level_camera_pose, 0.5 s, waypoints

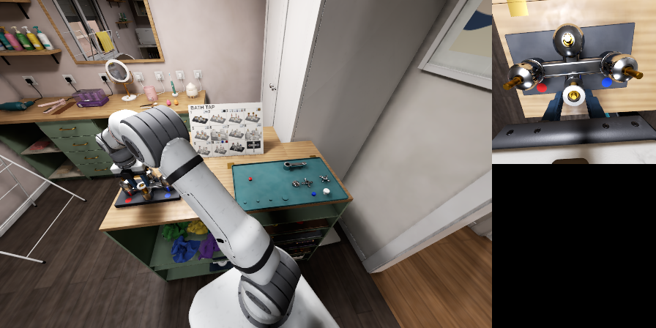R -448 549 468, 1 100 -1, 99 -1 16, 39. Base. Head -31 43. Camera 657, 0 68 74, 100 0 0
R388637367501600499599499516039 B500500500 E500500

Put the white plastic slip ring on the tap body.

R388640367500600499599500516029 B499500500 E501500
